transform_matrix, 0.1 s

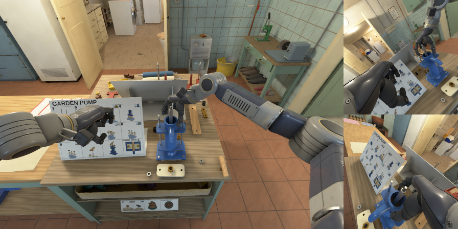R 595 2 250, -19 24 -95, 78 62 0, 75, tips 15 2 125, 24 92 126, 6 92 126, -10 40 66, -21 39 60. L 456 204 329, 26 -17 -95, -93 23 -29, 20, tips 17 -23 106, 17 -72 108, 6 -43 74, -10 -40 66, -21 -39 60. Base. Head 0 43. Camera 117 1 715, 73 0 -68, 0 -100 0
right matrix: -0.591 0.784 -0.191 0.595 0.746 0.621 0.240 0.002 0.307 0.000 -0.952 0.250; gripper: 0.075; thumb: 0.015 0.002 0.125; index: 0.024 0.092 0.126; middle: 0.006 0.092 0.126; ring: -0.010 0.040 0.066; little: -0.021 0.039 0.060
left matrix: -0.268 -0.928 0.259 0.456 -0.958 0.228 -0.174 0.204 0.102 -0.294 -0.950 0.329; gripper: 0.020; thumb: 0.017 -0.023 0.106; index: 0.017 -0.072 0.108; middle: 0.006 -0.043 0.074; ring: -0.010 -0.040 0.066; little: -0.021 -0.039 0.060
base: 0.000 0.000 0.000
head: 0.001 0.750

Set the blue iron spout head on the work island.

right matrix: -0.592 0.784 -0.189 0.597 0.746 0.621 0.241 0.004 0.307 0.002 -0.952 0.232; middle: 0.006 0.092 0.125
left matrix: -0.268 -0.928 0.259 0.456 -0.958 0.228 -0.174 0.204 0.103 -0.295 -0.950 0.329; thumb: 0.017 -0.022 0.106; index: 0.017 -0.071 0.108
